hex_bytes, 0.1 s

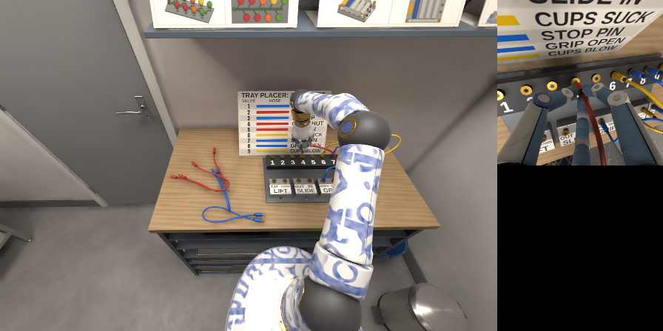R 244 627 633, 26 96 7, 81 -18 -55, 7, tips 0 -12 148, 14 5 148, -4 8 145. Base. Head 0 50. Camera 735, 0 77 64, 100 0 0

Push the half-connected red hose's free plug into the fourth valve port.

7F77FC81C800800800FFF800800800800800800800800800800800800800800
